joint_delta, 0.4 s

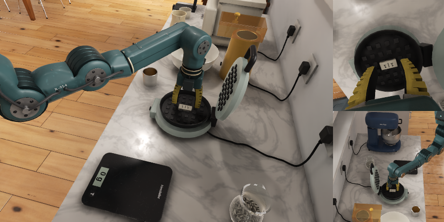R joints 41 20 63 19 0 -101 -42, 343 -375 78, 0 0 -100, 1 -100 0, 58. Torso joints 484. Base. Camera -256 -422 622, 70 13 -70, 25 -97 6

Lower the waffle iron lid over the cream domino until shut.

R502523521501500454498499 B500500500
